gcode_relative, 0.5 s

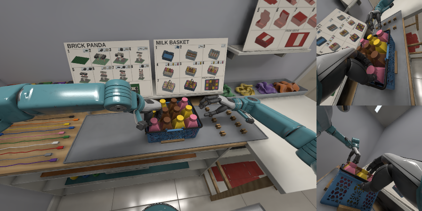R 483 -302 135, 5 84 -55, 24 52 82, 44, tips 15 17 124, 21 76 126, 4 76 125. L 454 -46 146, 1 -2 -100, -61 79 -2, 22, tips 15 -27 124, 21 -66 125, 4 -64 125. Camera 171 -14 513, 71 -13 -69, -18 -98 0

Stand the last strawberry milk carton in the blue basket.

T2 G91 G1 X0.0 Y0.0 Z0.0 A0.0 B0.0 C0.0 S34.4
T2 M100 (thumb) -2.3 22.4 4.8
T2 M100 (index) 1.6 -19.0 4.3
T2 M100 (middle) -0.5 -11.2 1.7
